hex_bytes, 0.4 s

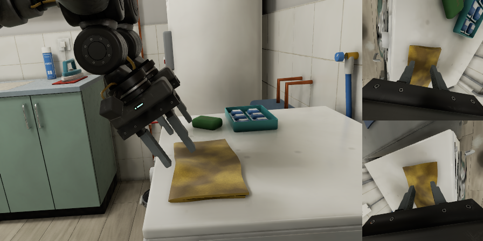R -21 195 473, 50 87 0, -87 50 0, 40. L -21 195 644, 50 87 1, 87 -50 1, 40. Camera 266, -2 28 96, 100 7 0

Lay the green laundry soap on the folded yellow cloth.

80374D6F56518057FDA3D8068B06F09AF7F37FEA22
